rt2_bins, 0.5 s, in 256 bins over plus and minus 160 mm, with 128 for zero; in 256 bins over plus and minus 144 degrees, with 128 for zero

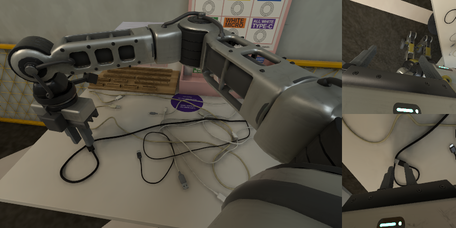R 449 -52 40, 0 0 -100, -79 -62 0, 26. L 234 330 412, 0 0 -100, 0 -100 0, 110. Base. Head -40 42. Camera 104 -54 364, 57 -48 -67, -64 -77 0

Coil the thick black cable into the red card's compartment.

0 122 124 124 128 128 168 194 128 128 128 128 128 128 0 128 128 128 128 128
